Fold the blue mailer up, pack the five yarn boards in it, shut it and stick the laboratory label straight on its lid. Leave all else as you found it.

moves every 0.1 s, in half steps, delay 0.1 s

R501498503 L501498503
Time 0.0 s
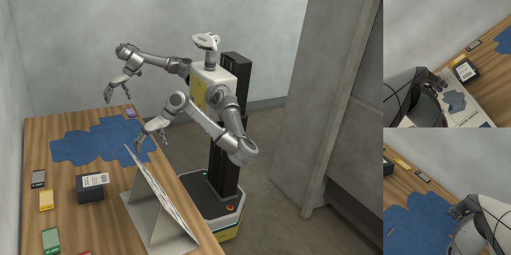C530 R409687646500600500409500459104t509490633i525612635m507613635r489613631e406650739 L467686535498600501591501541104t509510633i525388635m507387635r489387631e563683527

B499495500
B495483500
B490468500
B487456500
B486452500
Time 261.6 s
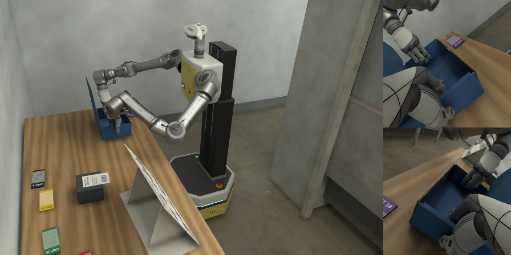C530 R379737700498600505542505409004t517541633i524561635m507561634r489562631e396700799 L405737643503600497534496406004t518456632i525436635m506437634r489438631e489711602

R502510501t503529486 L502512501t500473487
R502506501t503529486 L502510501t500473487
R502504501t503529486 L504506502t499473486
R502504501t503529486 L504504502t499472486
R502504501t503529486 L502504501t499472486
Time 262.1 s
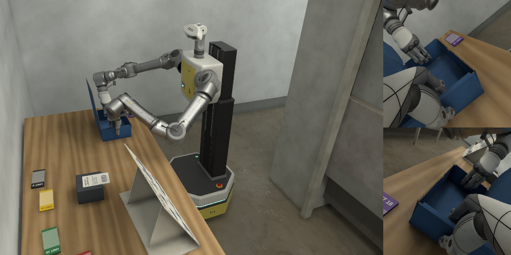C530 R379739700498600505542505409004t517541633i524561635m507561634r489561631e396702800 L405740643503600497534496406004t518456632i525436635m506437634r489438631e490712603

Rt503529486 L502508501t499473486
Rt503529486 L502510501t499473486
Rt503529486 L502512501t499473486
Rt503529486 L503514499t499473486
Rt503529486 Lt499473487i498516494
Rt503529486 Lt499473487
Rt503529486 Lt499473487
Rt503529486 Lt499473487
Rt501517494i499490496m500496498r500498500 Lt499473487
Rt500502500i500499500m500499500r500499500 L504514500t499473487
R504502502t500499500i500501500m500501500r500501500 L504516500t499473487
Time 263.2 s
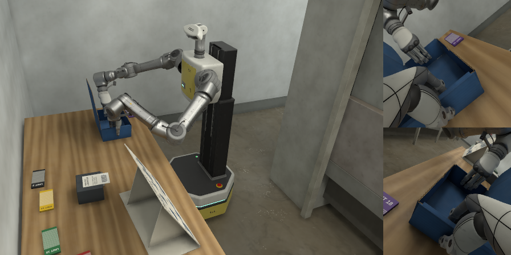C530 R379739700498600505542505409004t517541633i524561635m507562634r489562631e396702799 L405740643503600497534496406003t518456632i525436635m506437633r489438631e490713603

R502500501 Lt499473487
R502488501498500499500t500500499i500501500m500501500r500502500 L504518500t503472487i497517493m500506498
R501464503495500497500i500501500m500501500 Lt503472487
R498442504491500496500t499496500i500504500m500504500r500504500 Lt503472486
R497428501489502495500t498490501i500509500m500510501r500509500 Lt503472486
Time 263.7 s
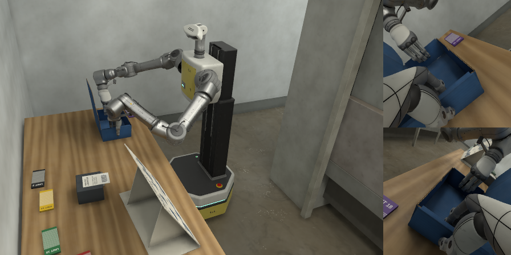C530 R380735701499600502542502409009t517539633i524564635m507564634r489564631e396701800 L405740643502600497534496406003t518456632i524436635m506437633r489438631e490713603

R497432501484502492500t498488501i501511500m500512501r500510500 Lt503472486
R496454505480502491500m500508501r500508500 Lt503472486
R490472513476500489500m500503500 Lt503472486
R484480524475500488500r500502500 Lt503472486
R479484530473500487500 Lt503472486
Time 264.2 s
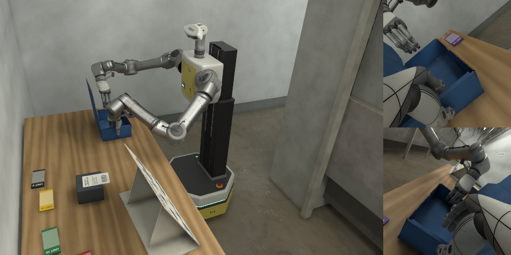C530 R378722702506599485540484410033t515527634i525576635m507576635r489575631e396699805 L405740643502600497534496406003t518456632i524436635m506437633r489438631e490713603

R477486535473500487500 Lt503472486
R471488537474500485500 Lt503472486
R470490541474500485500 Lt503472486
R467494542473500487500 Lt503472486
R466496539473500487500 Lt503472486
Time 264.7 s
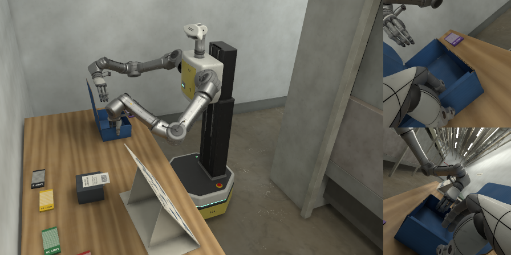C530 R371718711517590461537457417033t515526634i525576635m507576635r489576631e402706814 L405740643502600497534496406003t518456632i524436635m506437633r489438631e490713603

R467498533473500487500 Lt503472486
R469500523475500488500 Lt503472486
R457502511475500488500 Lt503472486
R435506496477498487500 Lt503472486
R417508483477498487500 Lt503472486
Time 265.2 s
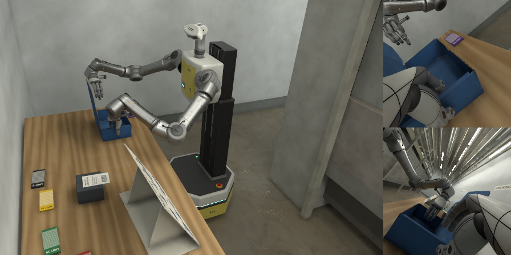C530 R361718717526576440531434431033t515526634i525576635m507576635r489576631e405713814 L405740643502600497534496406003t518456632i524436635m506437633r489438631e490713603

R412510476476500489500 Lt503472486i498517493
R429512471480502491500 Lt503472486
R464510463489500495500 Lt503472486
R494504457496500498500 Lt503472486
R510500456e496496476 Lt503472486
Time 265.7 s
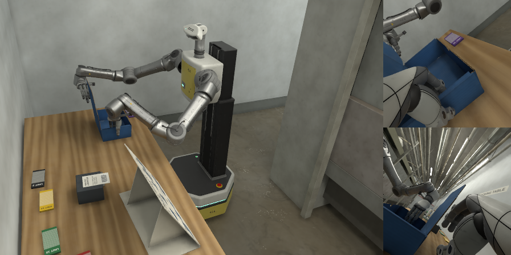C530 R345720710533561428525421444033t515526634i525576635m507576635r489576631e398709792 L405740643502600497534496406003t518456632i525436634m506437633r489438631e490713603

R518498466e503506495 Lt503472486
R525496485e509516513 Lt503472486
R529496498499502502500e514524526 Lt503472486
R529496500500506500500 Lt503472486
R526496497500508500500 Lt503472486
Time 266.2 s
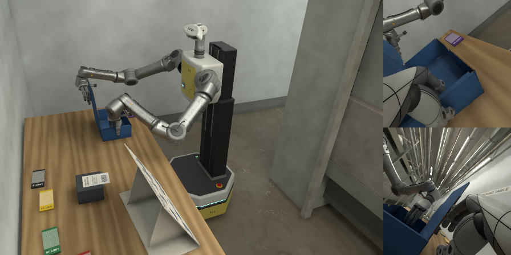C530 R350720705532562428525421443033t515526634i525575635m507576635r489576631e399712793 L405740643502600497534496406003t518456632i525436634m506437633r489438631e490713603

R525498494500510500500 Lt503472486
R523498493498510499500 Lt503472486
R523498493498512499500 Lt503472486
R522498495500512500500i501502501 Lt503472486
R522498495500512500500 Lt503472486
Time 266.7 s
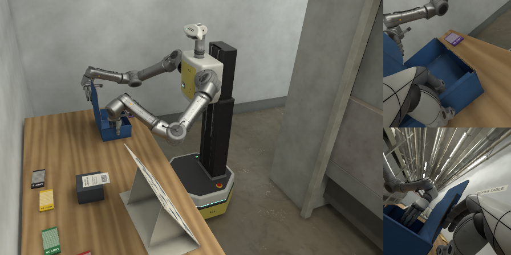C530 R355719703525562425519421441032t515526634i524574635m507576635r489576631e404719802 L405740643503600497534496406003t518456632i525436634m506437633r489438630e490713603

R521498492499510502500 Lt503472486
R524500491499510502500i501504501 Lt503472486
R524500491500512500500 Lt503472486
R521498492500512500500i501505501 Lt503472486
R518498491500510500500i501506501 Lt503472486
